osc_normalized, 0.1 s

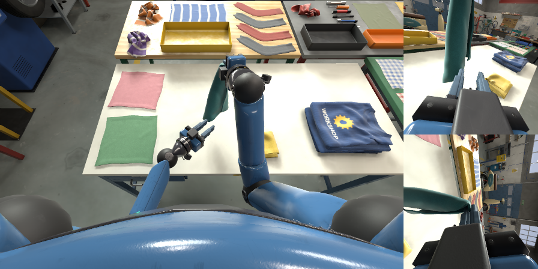R 607 -90 1221, 89 11 -44, 43 6 90, 3. L 494 -28 996, 71 -69 -14, -70 -72 0, 31. Base. Head 0 62. Camera 95 0 1662, 47 0 -88, 0 -100 0

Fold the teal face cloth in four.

[-0.003, 0.002, 0.001, 0.000, 0.000, 0.000, 1.00, 0.000, 0.000, 0.000, 0.000, 0.000, 0.000, 0.31, 0.000, 0.000, 0.000, 0.000, 0.000]
